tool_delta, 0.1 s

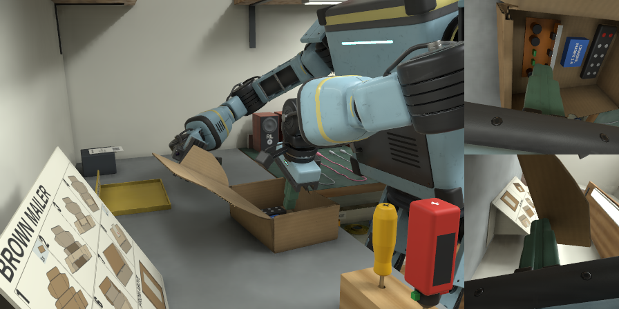R -101 277 1007, 22 0 -98, 49 -86 11, 0. L 112 321 861, -10 94 33, -29 -34 90, 0. Base. Camera 1230, -1 24 97, 100 3 0

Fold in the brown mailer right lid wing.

R499501491500500500512 L499501493504504499516 B500500500
